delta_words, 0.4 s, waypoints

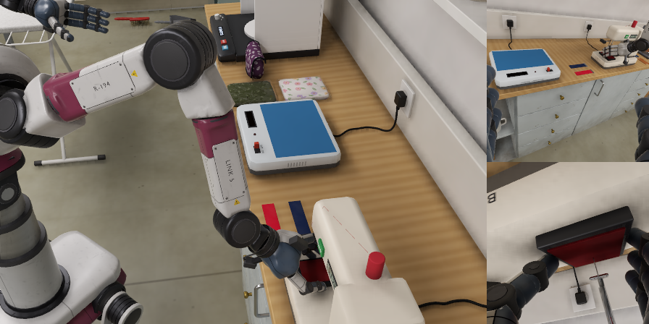R 144 842 662, 70 71 4, 9 -15 98, 66, tips 0 -18 148, 23 61 148, 0 65 147, -23 65 147. L -419 574 1266, 89 24 -40, -37 -14 -92, 126, tips 0 76 145, 23 -74 147, 0 -74 147, -23 -74 147. Camera 920, -1 63 78, 100 1 0

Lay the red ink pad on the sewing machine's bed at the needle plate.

R left 2 up 2 near 1 tipaway 0 open 4t500498500i500503500m500502500r500502500
